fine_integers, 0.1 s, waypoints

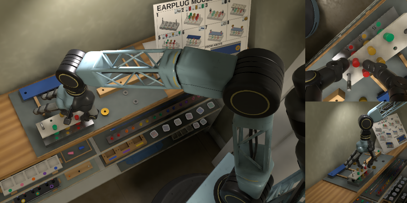R 635 214 88, 5 4 -100, 86 50 7, 24, tips 0 -25 176, 30 124 157, 0 22 178, -30 122 160. Camera 187 508 1108, 25 -44 -86, -74 -66 12
63477,21436,8752,15529,26959,920,2377,0,-2473,17559,3035,12430,15729,0,2234,17786,-3034,12152,15984

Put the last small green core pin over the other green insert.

63455,21362,10860,15535,26955,836,2429,0,-2511,17554,3034,12289,15831,0,2291,17783,-3034,12455,15681
